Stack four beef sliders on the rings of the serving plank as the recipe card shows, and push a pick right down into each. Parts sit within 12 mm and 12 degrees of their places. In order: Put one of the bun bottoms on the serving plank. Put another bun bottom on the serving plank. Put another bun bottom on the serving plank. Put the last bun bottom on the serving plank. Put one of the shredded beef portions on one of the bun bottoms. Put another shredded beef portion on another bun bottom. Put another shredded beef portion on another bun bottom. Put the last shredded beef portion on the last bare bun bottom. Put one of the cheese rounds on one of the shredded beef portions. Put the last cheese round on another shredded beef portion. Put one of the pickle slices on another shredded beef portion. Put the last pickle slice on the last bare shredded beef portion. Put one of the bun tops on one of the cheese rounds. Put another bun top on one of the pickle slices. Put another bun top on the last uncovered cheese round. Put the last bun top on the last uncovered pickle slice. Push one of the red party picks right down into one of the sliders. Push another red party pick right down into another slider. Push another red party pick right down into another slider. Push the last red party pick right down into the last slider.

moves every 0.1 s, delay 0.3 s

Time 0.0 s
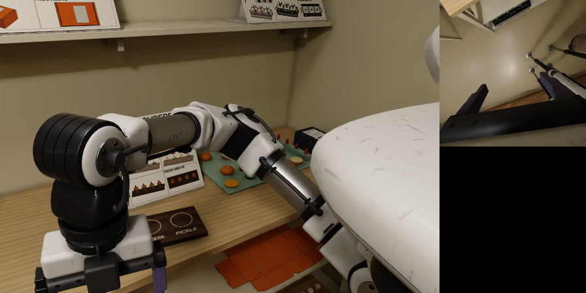C527 R465601319501600501594499533110e508569394

hold
B503499500
B510496500
B519493500
B529489500
B538486500
B546483500
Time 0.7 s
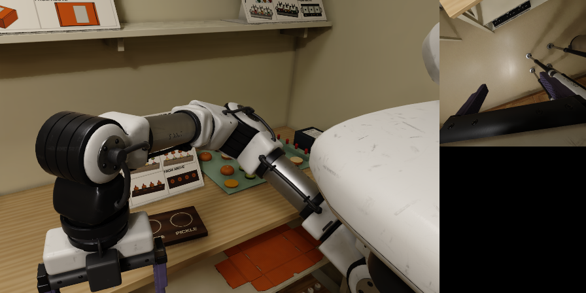C527 R466601323501600501594499533110e508569398

B552481500
B557479500
B560477500
B562476500
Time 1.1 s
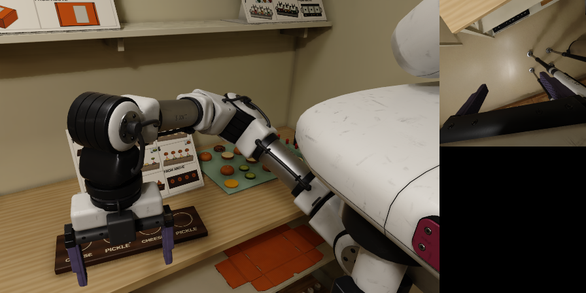C527 R466601341501600501594499533110e508569412

B562477500
B561477500
B559478500
B555479500
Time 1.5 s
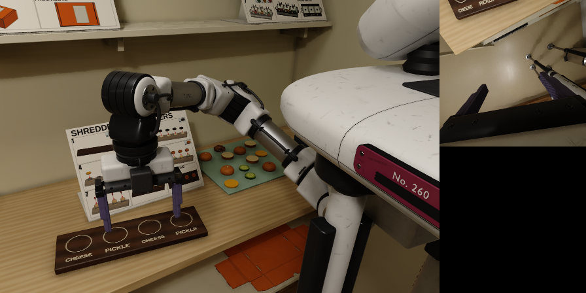C527 R467601369500600501594499533110e509569440

B549482499
B542484499
B535487500
B526490500
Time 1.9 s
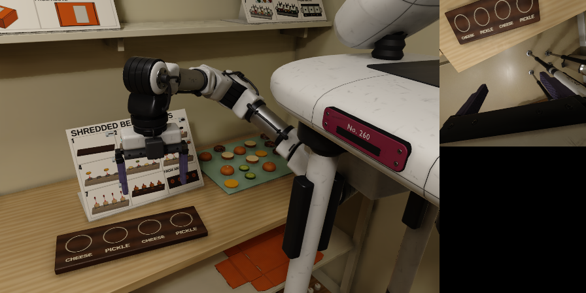C527 R467601397501600501594499533110e509569468

B516494500
B507498500
hold
hold
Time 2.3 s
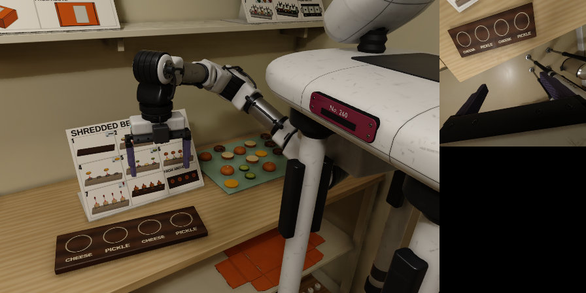C527 R467601412501600500594499533110e510569485

hold
hold
hold
hold
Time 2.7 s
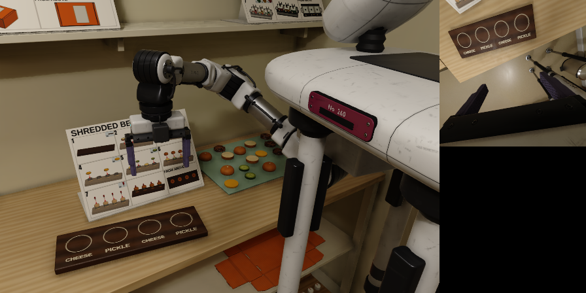C527 R467601412501600501594499533110e510569487

R503503509
R506506520
R510510532
R514513542500501500497
R516515548500502500507
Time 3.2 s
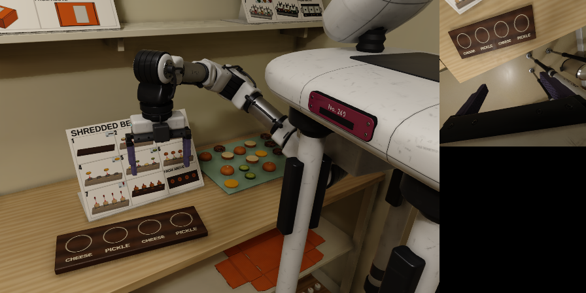C527 R468601414501600501594499533110e511569488

R516515550500502500490e545506530
R516515551e549503527
R517515552501502500500e547510524
R516516551e549505519
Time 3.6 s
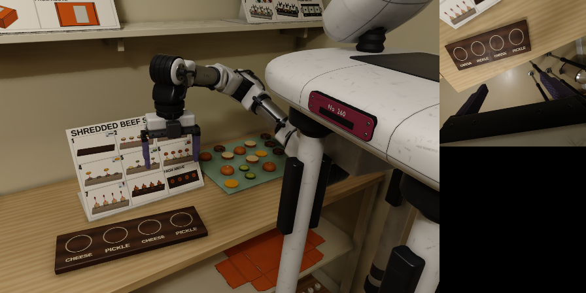C527 R473607431500600500595500532110e522576501

R516516551500502499496e548505515
R517515551500502499500e549503511
R517515551500502500497e548502507
R516515551501503500500e542507506
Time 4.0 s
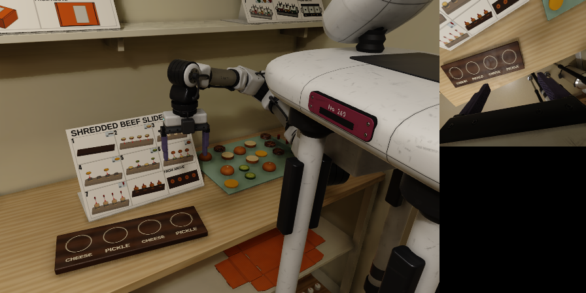C527 R479614454500600500596500529100e544578513

R516516551501503500496e538512505
R516516551e540503500
R517515551500502500496e537501498
R517515551
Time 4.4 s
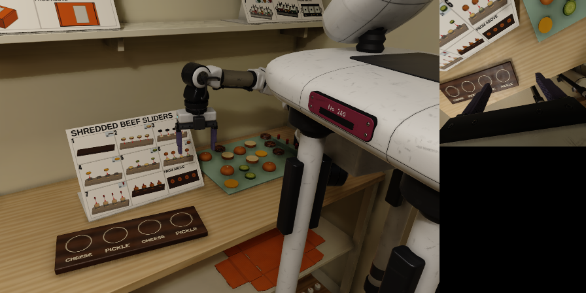C527 R486620476500600500597500526093e564581517

R516516551501502500497
R516516552501503500500
R517515551500503500497
R517515551
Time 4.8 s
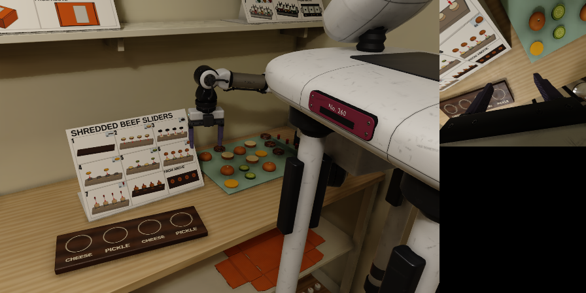C527 R493627499500600500597500523085e579584518

R516516551501502500496
R516516551501502500500
R516516551501502500500
R516516550501502500500
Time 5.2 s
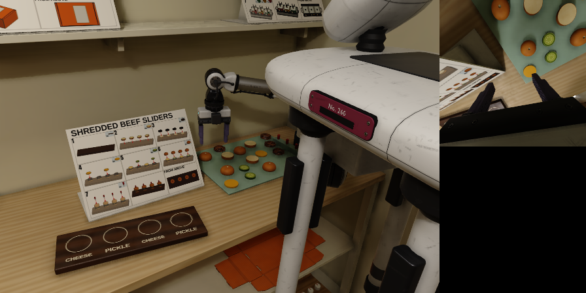C527 R499634522500600499598500520079e588590518

R516517550501502500500
R515519548
R514520543500501500503
R510519531
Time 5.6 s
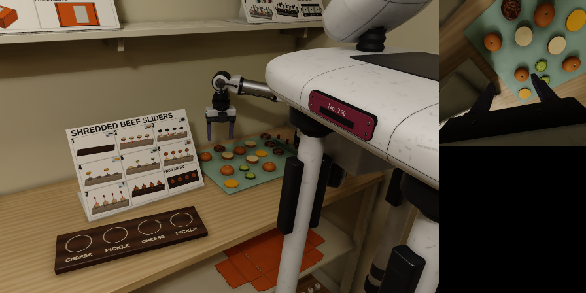C527 R506641544500600500599500517075e591595518

R505516518
R501509508
R499503502501500500495
hold
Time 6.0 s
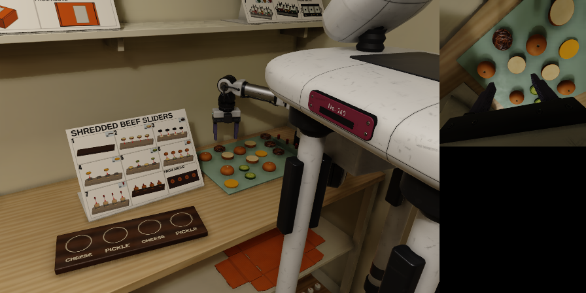C527 R512650562500600499599500515075e590600519

hold
R500499500500500500505
hold
hold
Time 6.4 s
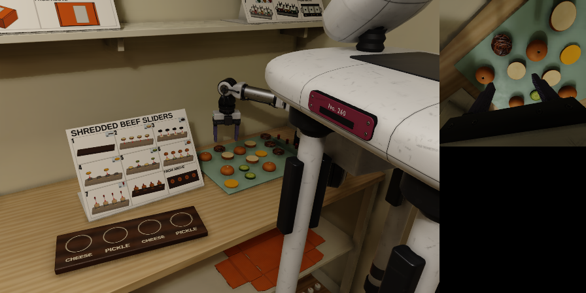C527 R512652564500600500599500516078e589601519

hold
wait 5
R505505499
R509512497
R507524498
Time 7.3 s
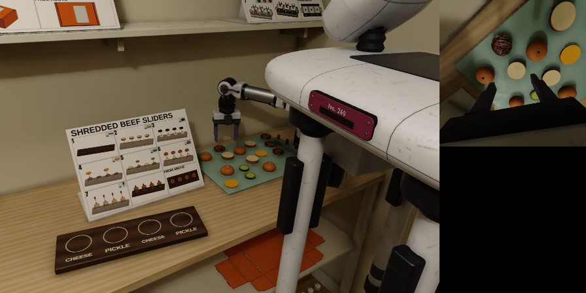C527 R512652564500600500599500516073e589601519

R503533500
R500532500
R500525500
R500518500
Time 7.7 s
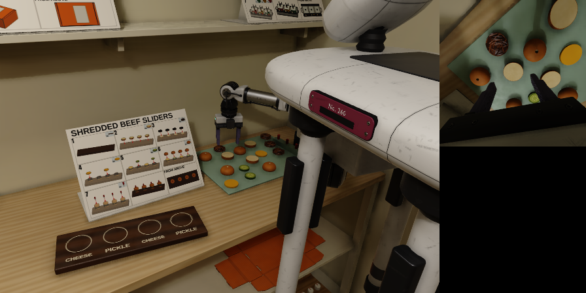C527 R514658564500600500599500516073e592603519

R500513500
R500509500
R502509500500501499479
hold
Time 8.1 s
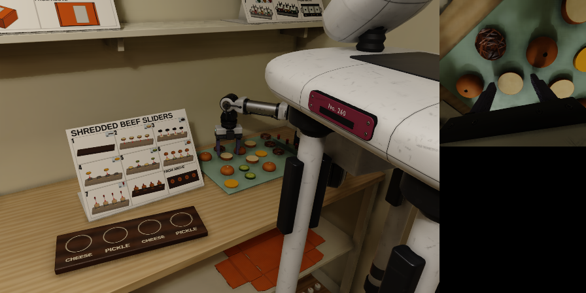C527 R514669564500600500599500516073e592609519

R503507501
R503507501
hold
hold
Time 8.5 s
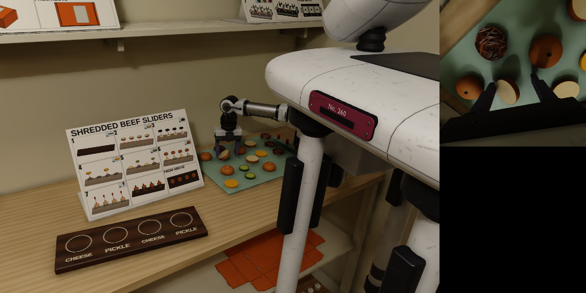C527 R513670563499600500599501515073e592610518

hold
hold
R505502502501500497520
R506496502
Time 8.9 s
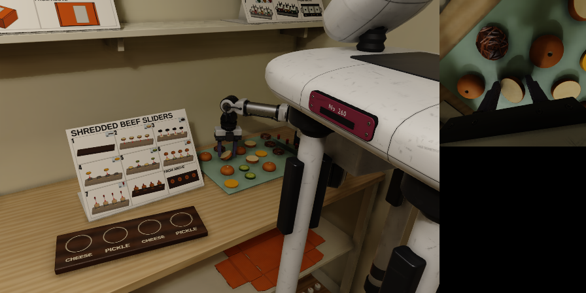C527 R513670563498600499599502515053e592610518

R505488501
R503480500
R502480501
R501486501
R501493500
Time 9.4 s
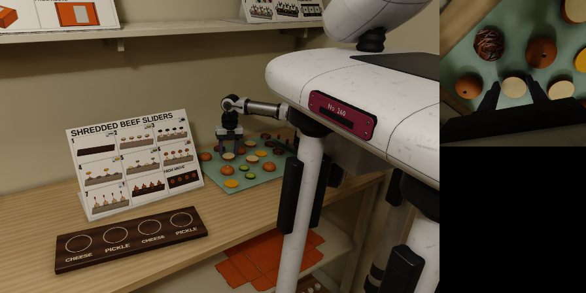C527 R515668564500600500599500515062e593608518

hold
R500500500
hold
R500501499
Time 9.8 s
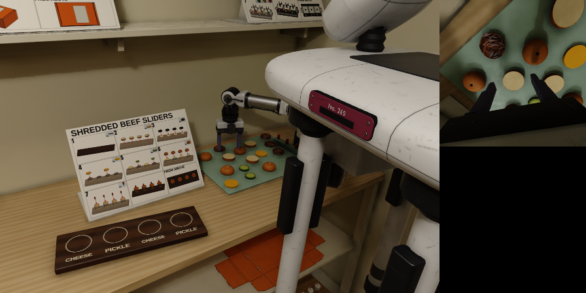C527 R515662564500600500599500515073e593605518

R500503494
R500507489
R500515491
R500520497
R500518500
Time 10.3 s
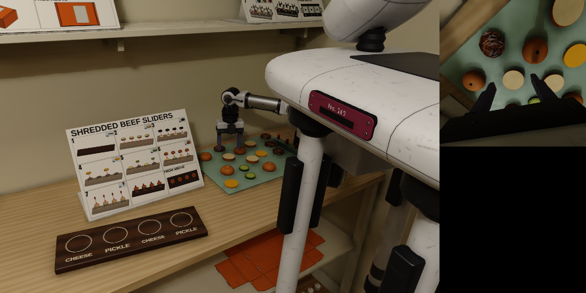C527 R515662563500600500599499515073e594605518

R500514500
R500508500
R500504500
R500502500
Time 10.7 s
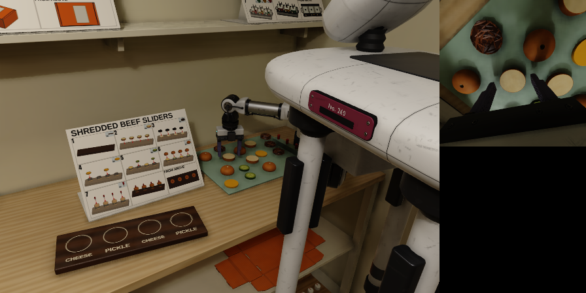C527 R516669561500600500599499515073e595608518

hold
R500500500500500500479
hold
R500501500
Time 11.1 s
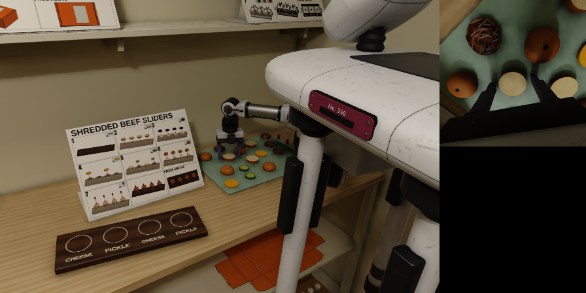C527 R515672561500600500599500515073e595610518

hold
hold
hold
hold
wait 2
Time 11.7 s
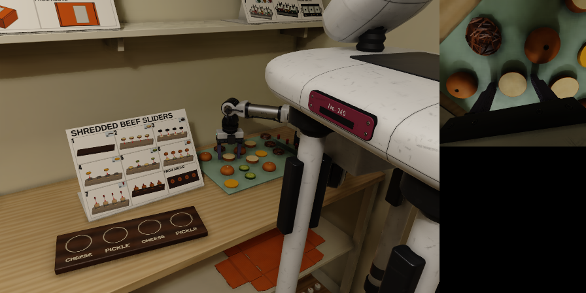C527 R515672561500600500599500515072e595610518

hold
R500492499e500501500
R499484498e501495500
R499478494e501489501
R498475488
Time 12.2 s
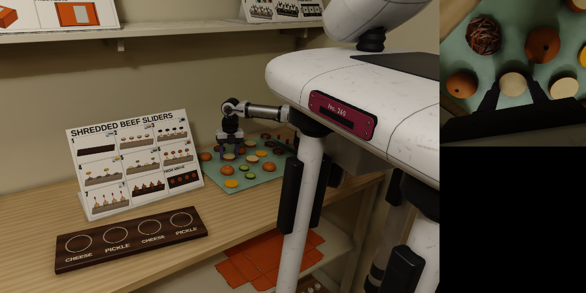C527 R515672561500600500599500515054e595610518

R496476480
R495482473
R495486466
R493489459
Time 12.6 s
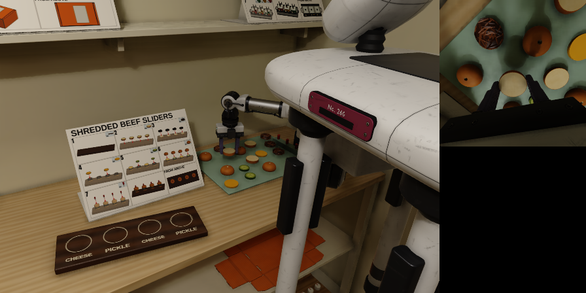C527 R515663558500600501599500515054e596606518

R492493453
R492496451499500500500
R491499456
R489500461
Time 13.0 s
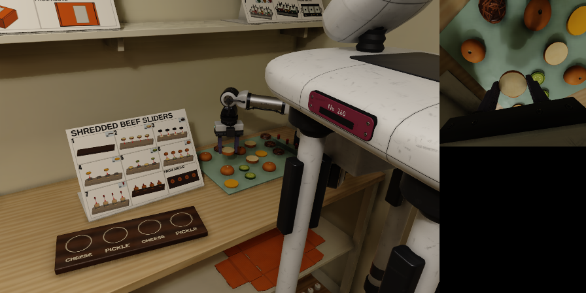C527 R513656543500600501599499515054e599602516

R485500463
R481500463e484502506
R477500462
R474501462
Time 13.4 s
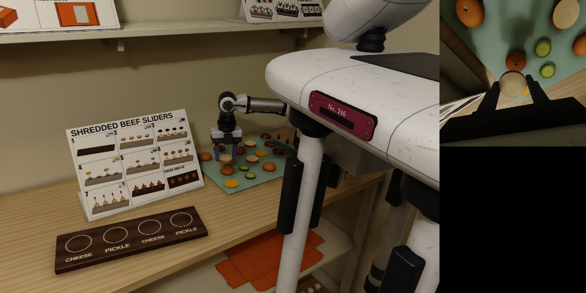C527 R510655524500600501599499515054e599601516

R470501461
R466500459
R463500459
R461500460
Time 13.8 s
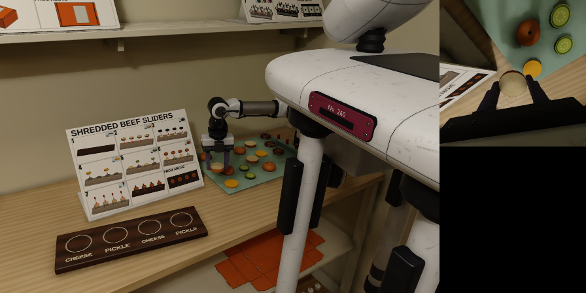C527 R501655507501600501599499515054e590601519

R460500462
R458500463
R457500463
R457500464e445504490
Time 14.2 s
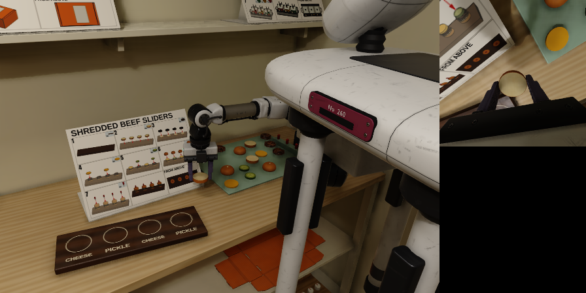C527 R485656489501600501599499515054e569599521

R457501465e446503486
R456501466
R455500466
R455500467499500501500
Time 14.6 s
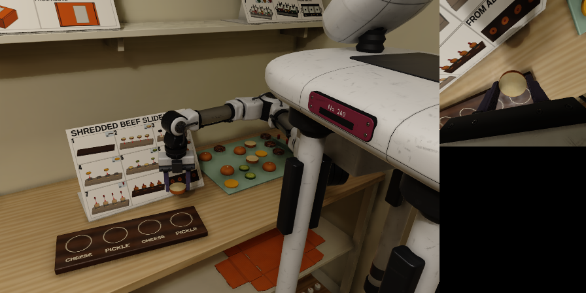C527 R467655472501600501599499515054e544599518

R455500468
R454500468
R454500468
R454500469
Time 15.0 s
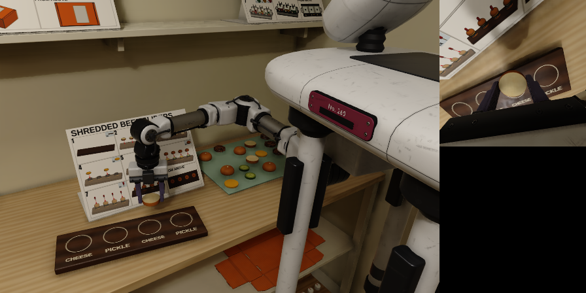C527 R448656457501600500599499515054e522598508

R453501469
R454502469
R456505470
R459508473
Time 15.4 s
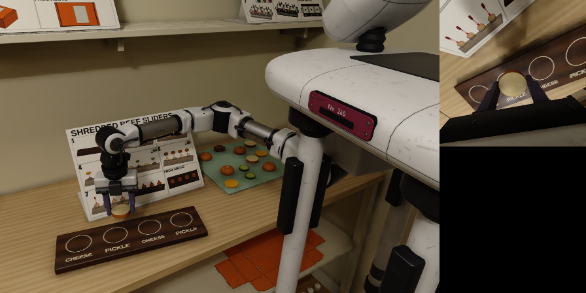C527 R428656442501600500599499515054e503599492

R469510481
R481511489
R491508497
R497503500500500500500
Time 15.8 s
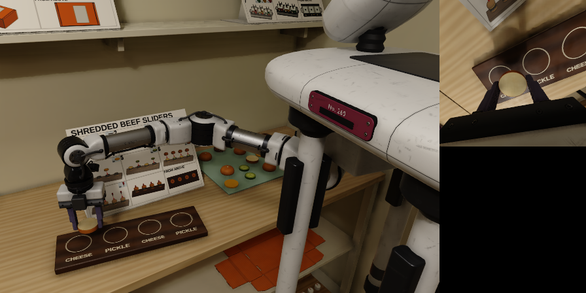C527 R409658428501600500599499515054e488601471

hold
hold
R499504504
R498508507
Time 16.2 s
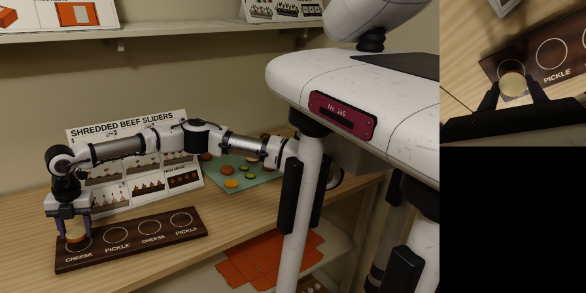C527 R404661425501600500599499515054e485602464

R498512506
R499512502
R499511500
R500509500
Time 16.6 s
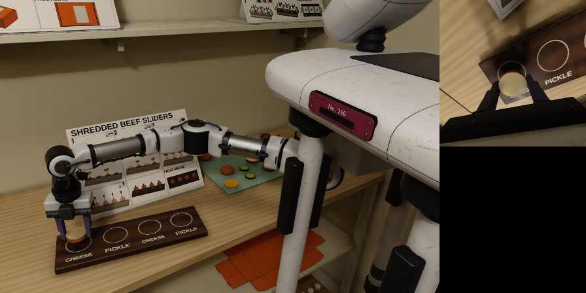C527 R404663426501600500599499515054e485603464

R500506500
R500503500500500500514
hold
hold
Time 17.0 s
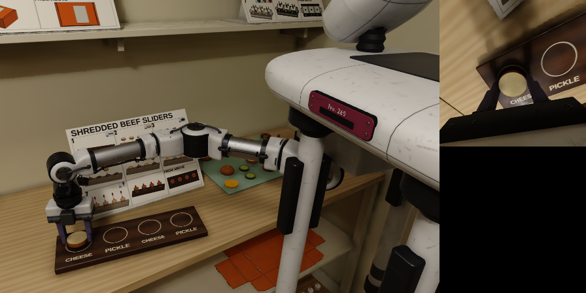C527 R403668427501600500599499515054e485606464

R500500500
hold
hold
R501492501
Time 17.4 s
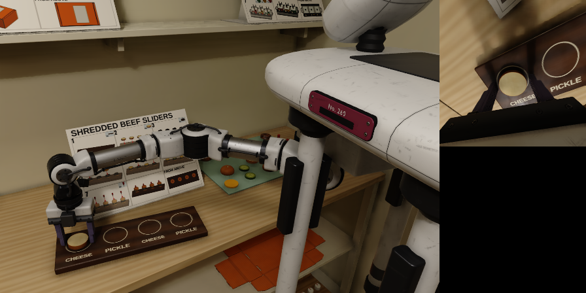C527 R403669427501600500599499515069e485606464

R502483502
R509479507
R517482512
R526485520500499500500
R534489526
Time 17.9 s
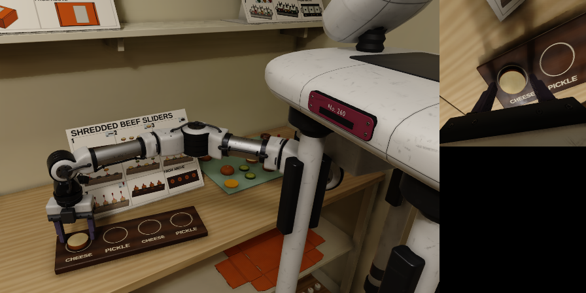C527 R404665427501600500599499515068e486604465

R539493530500499500500
R543496533500498500500e536501545
R544498534500498499500e539501542
R544500534500498499500
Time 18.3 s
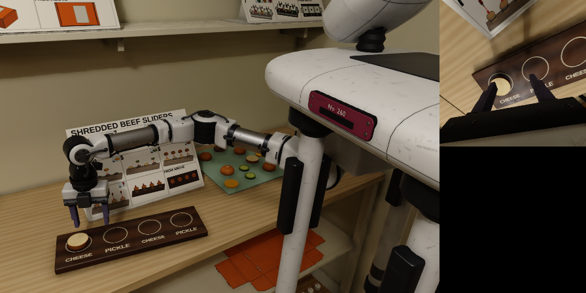C527 R414658436500600500599500516068e493600480

R544500534500497499500
R544500535500497499504
R544500535500497499500
R543500535500497499500
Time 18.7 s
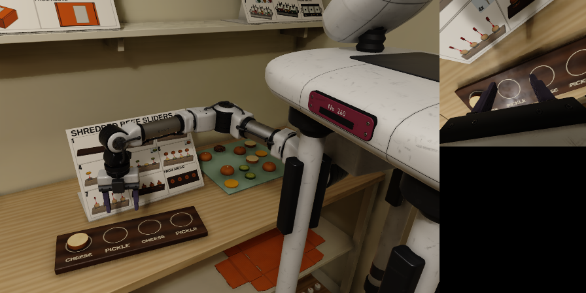C527 R433657451500600500598500519068e509599499

R543500536500497500500
R543500536500497500500
R543500536499497499500
R542500537500497499500
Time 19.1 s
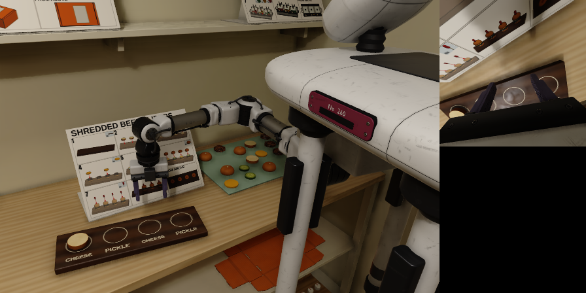C527 R452657466500600501597500523072e529599512

R542500537500498499500e551504508
R541500537500498499503e551505505
R541500537500497500500
R541500537500497500500
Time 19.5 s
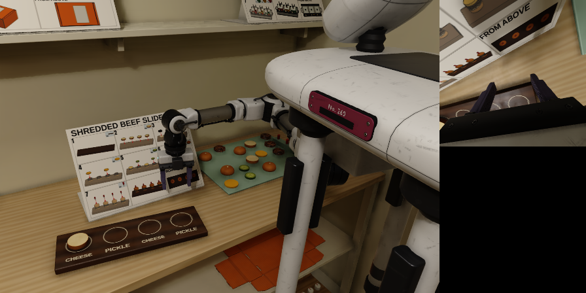C527 R470657483500600500596500528072e553599520

R541500538500497499500
R540500539500497499496
R540500539
R540500538501498500500
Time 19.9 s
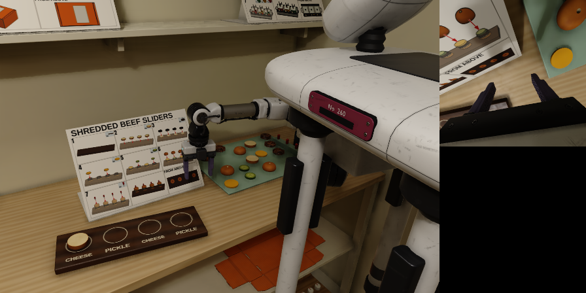C527 R488657500500600500595500532075e576601521

R539500539501497500500
R539500540500497499500
R539500540500497499500
R539500539501497500500
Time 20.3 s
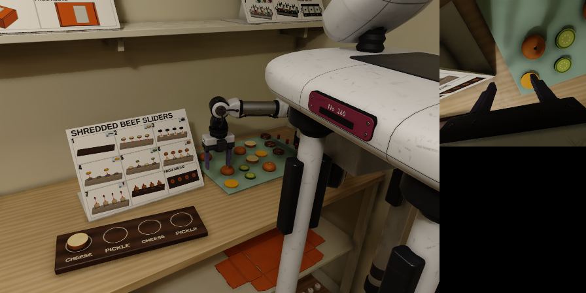C527 R505657517500600500594500535071e595602518

R539501540501498500504
R538502540500498500500e518504490
R537505538e514507492
R534507535
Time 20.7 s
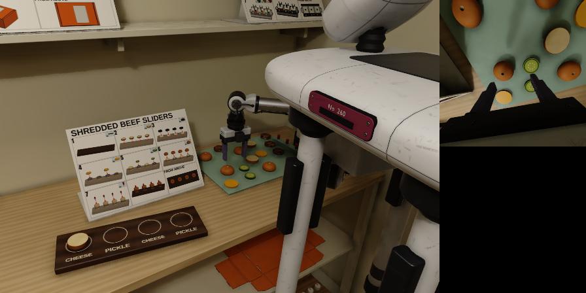C527 R521657535500600500592500540071e609602512

R525510526501500499497
R515511516
R506507507
R502502502500500500507
